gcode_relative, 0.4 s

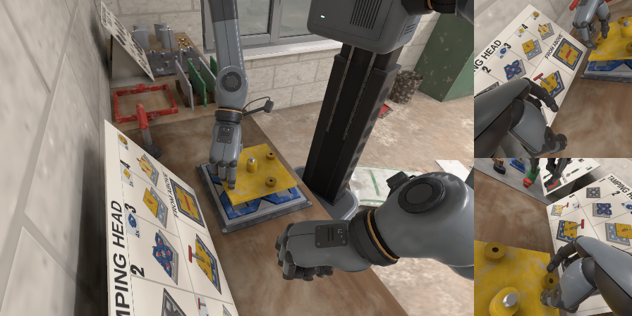R 613 61 861, 0 0 -100, 79 62 0, 18, tips 16 23 124, 26 70 125, 6 44 69, -13 42 61. L 686 328 915, 0 0 -100, -57 82 0, 24, tips 17 -19 124, 26 -74 125, 6 -44 75, -13 -41 66. Camera 906 402 1324, -51 -55 -66, -75 66 2

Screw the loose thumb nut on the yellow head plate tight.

T1 G91 G1 X1.3 Y3.6 Z0.8 A0.0 B0.1 C42.2 S18.0
T1 M100 (thumb) 0.9 0.1 0.0
T1 M100 (middle) 0.0 -0.6 4.0
T1 M100 (ring) 0.2 -1.2 4.0
T2 G91 G1 X0.0 Y0.0 Z0.0 A0.0 B0.0 C0.0 S24.0
